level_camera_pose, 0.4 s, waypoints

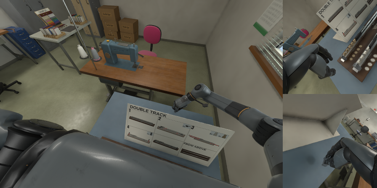R 281 664 329, 0 100 0, -98 0 -21, 0, tips 16 38 123, 24 53 125, 6 56 124, -13 40 60. L -326 591 79, 0 100 0, -60 0 -80, 29, tips 17 -24 123, 26 -70 125, 6 -70 125, -13 -40 66. Base. Camera 744, 0 81 59, 100 0 0
R570666332500600500402500479000t500500500i500500500m500500500r500500500 L418648270500600500440500420029t500500500i500500500m500500500r500500500 B500500500

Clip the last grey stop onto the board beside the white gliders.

R588645325501600501401501516000t502515494i499492497m500494497r500501497 L419648270500600500440500420030t500501500m500499500
